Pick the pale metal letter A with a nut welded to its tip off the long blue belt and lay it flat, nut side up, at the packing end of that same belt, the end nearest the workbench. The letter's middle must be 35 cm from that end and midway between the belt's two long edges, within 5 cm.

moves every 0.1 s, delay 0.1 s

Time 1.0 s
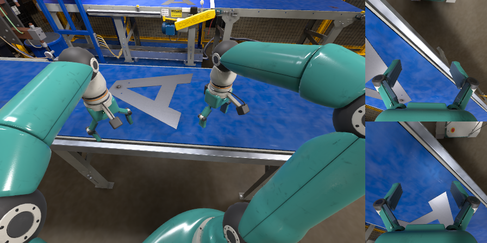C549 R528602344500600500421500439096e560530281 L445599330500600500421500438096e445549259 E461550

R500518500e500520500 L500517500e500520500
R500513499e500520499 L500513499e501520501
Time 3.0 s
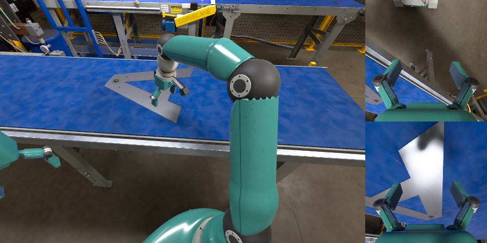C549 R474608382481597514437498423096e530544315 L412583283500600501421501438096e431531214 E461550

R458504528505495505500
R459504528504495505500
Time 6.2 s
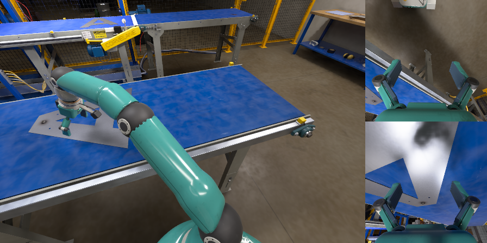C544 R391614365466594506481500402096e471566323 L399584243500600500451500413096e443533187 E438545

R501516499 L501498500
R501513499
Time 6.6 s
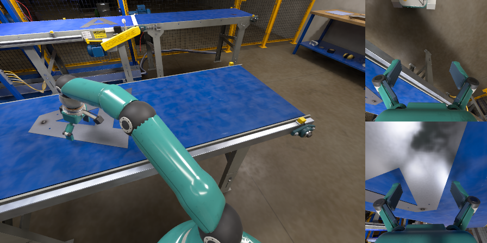C544 R391620364466594506481500402096e472566324 L399584243500600500451500413096e443533187 E438545

hold
hold
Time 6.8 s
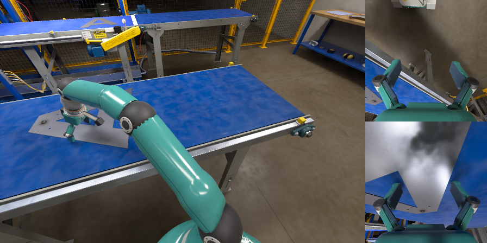C544 R391622365466594506481500402096e472566324 L399584243500600500451500413096e443533187 E438545

R501498499
R501498499500500500460
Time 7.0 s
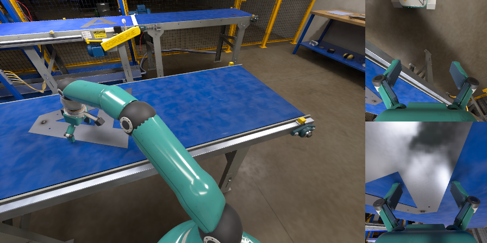C544 R391622365466594506481500402096e472566324 L399584243500600500451500413096e443533187 E438545

R500498500500500500460
R500498500500500500460
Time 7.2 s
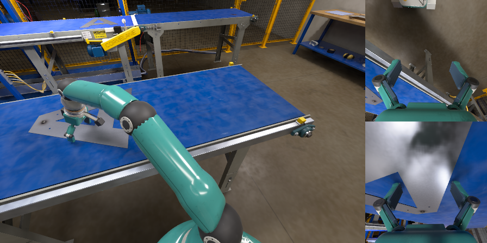C544 R391622365466594506481500402088e472566324 L399584243500600500451500413096e443533187 E438545

R500498499500500500460
R501499500500500500460
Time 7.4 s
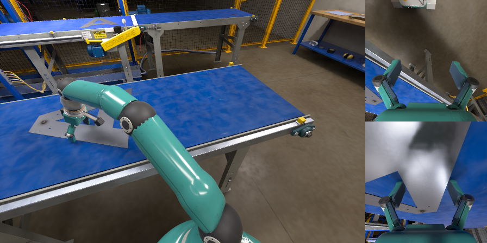C544 R391621365466594506481500402086e472566324 L399584243500600500451500413096e443533187 E438545

R501499500500500500490
R501499500500500500490
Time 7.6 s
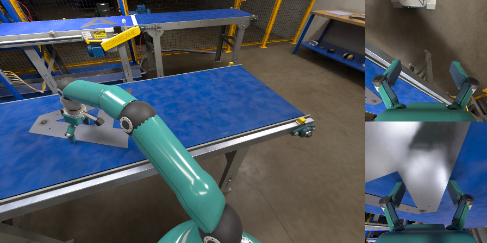C544 R391621364466594506481500402086e472566324 L399584243500600500451500413096e443533187 E438545

R501499500500500500490
hold
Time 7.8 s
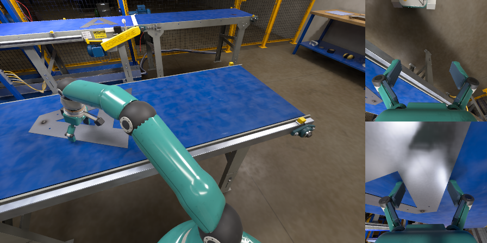C544 R391621364466594506481500402086e472566324 L399584243500600500451500413096e443533187 E438545

hold
hold
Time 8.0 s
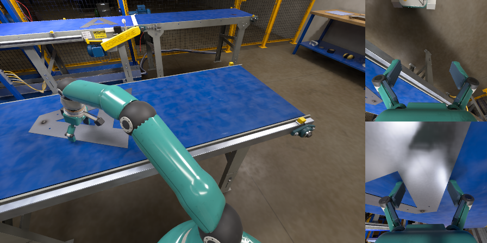C544 R391621364466594506481500402086e472565324 L399584243500600500451500413096e443533187 E438545

hold
R510498493500498500500
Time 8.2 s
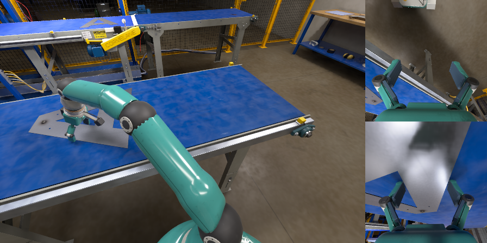C544 R391621364466594506481500402086e472565324 L399584243500600500451500413096e443533187 E438545

R519497486500496500500
R528498478500495498500
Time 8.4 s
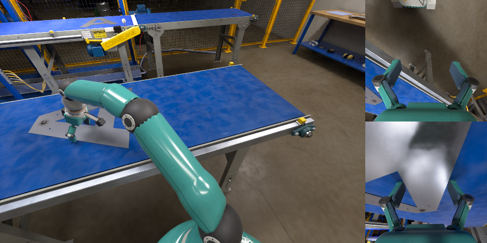C544 R395621361465593506485500401086e477561323 L399584243500600500451500413096e444533186 E438545

R532498474500495498500
R532499474500496498500
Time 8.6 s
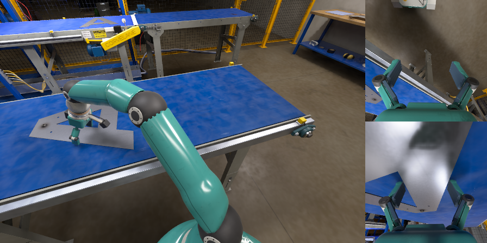C544 R399621358465593504488500401086e483554322 L399584243500600500451500413096e443533186 E438545

R530499476500496498500
R531499476499496498500
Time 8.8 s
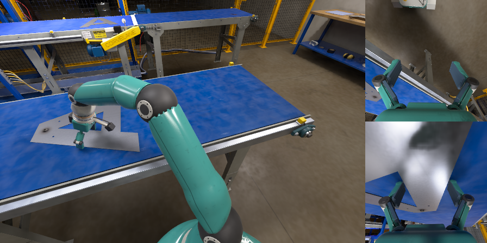C544 R406621352464593503492500400086e489550320 L399584243500600500451500413096e444533186 E438545

R532500474499496497500
R531499474499496497500
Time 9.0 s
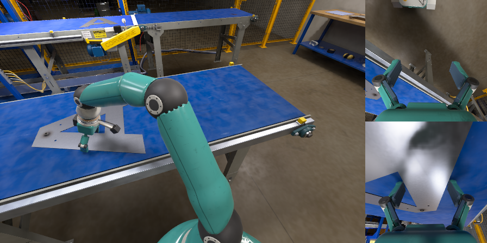C544 R410621349464593502495500400086e494546318 L399584243500600500451500413096e444533186 E438545

R531499474499495497500
R531500475499496498500
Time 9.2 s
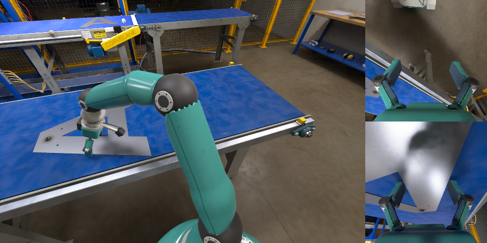C544 R417621343464593500500500400086e499543317 L399584243500600500451500413096e444533186 E438545

R532500475499496498500
R532500475499496498500
